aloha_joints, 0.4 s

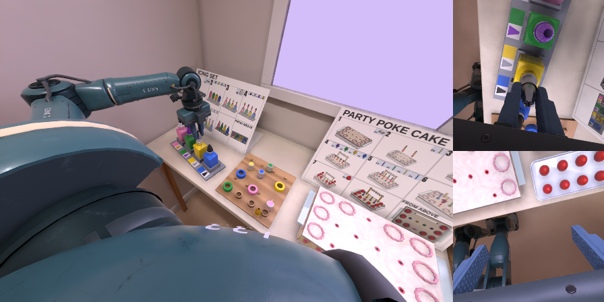R joints 96 87 -70 127 -73 110 -137, 300 -361 293, 0 0 -100, 0 -100 0, 110. L joints 69 82 -71 108 -93 89 -72, 389 424 148, 0 0 -100, 99 -13 0, 20. Torso joints 405. Base. Head 38 46. Camera 93 50 534, 55 43 -72, 62 -79 0
[1.199, 1.436, -1.242, 1.882, -1.629, 1.545, -1.259, 0.18, 1.680, 1.521, -1.223, 2.218, -1.278, 1.927, -2.389, 1.00, 0.405, 0.000, 0.000, 0.000, 0.664, 0.804]

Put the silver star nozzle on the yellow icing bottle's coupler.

[1.183, 1.431, -1.241, 1.871, -1.636, 1.532, -1.501, 0.14, 1.680, 1.520, -1.223, 2.218, -1.278, 1.927, -2.389, 1.00, 0.405, 0.000, 0.000, 0.000, 0.662, 0.804]
